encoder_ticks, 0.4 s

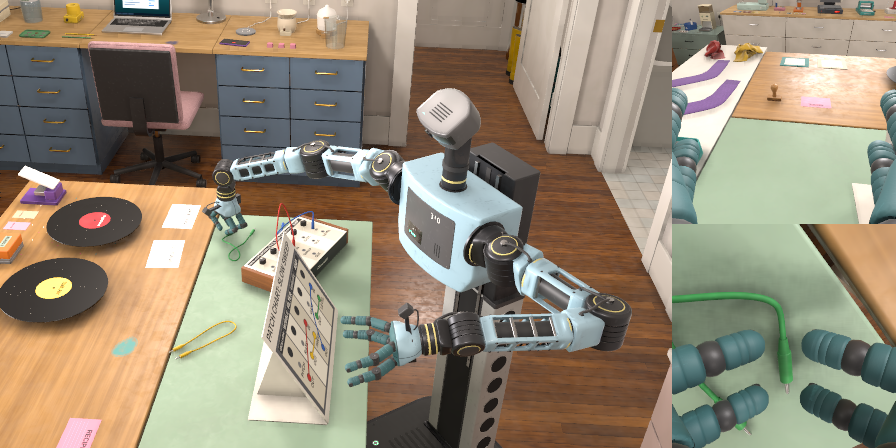R joints 49 73 -62 40 92 -73 38, 378 -687 15, 0 0 -100, 28 -96 0, 18, tips 19 -17 109, 19 17 109, -19 17 109, -19 -17 109. L joints 72 99 -65 120 -60 15 -114, 544 329 391, 88 -45 -15, -45 -89 0, 112, tips 19 66 131, 19 -66 131, -19 -66 131, -19 66 131. Torso joints 692. Base. Camera 1134 1234 1374, -43 -72 -54, -86 50 2
2601,2877,1343,2503,3093,1213,2478,18,19,-17,109,19,17,109,-19,17,109,-19,-17,109,2867,3178,1305,3408,1369,2214,746,112,19,66,131,19,-66,131,-19,-66,131,-19,66,131,692,0,0,2048

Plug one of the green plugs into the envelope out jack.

2604,2843,1337,2460,3074,1219,2428,18,19,-18,109,19,18,109,-19,18,109,-19,-17,109,2867,3178,1305,3408,1370,2214,745,112,19,66,131,19,-66,131,-19,-66,131,-19,66,131,692,0,0,2048
